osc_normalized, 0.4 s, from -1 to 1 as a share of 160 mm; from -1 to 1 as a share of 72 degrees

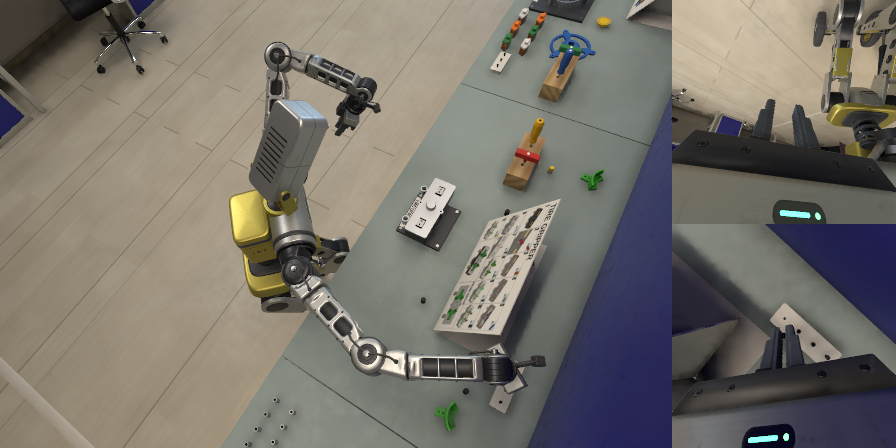R 539 -577 87, 42 6 -90, 15 -99 0, 7. L 273 319 144, -51 13 -85, -25 -97 0, 26. Base. Camera 196 -696 1316, -1 48 -88, 97 -22 -13

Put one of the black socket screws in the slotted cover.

[-0.500, 0.010, 0.308, -0.003, -0.002, 0.149, 1.00, 0.000, 0.000, 0.000, 0.000, 0.000, 0.000, 0.53, 0.000, 0.000, 0.000]
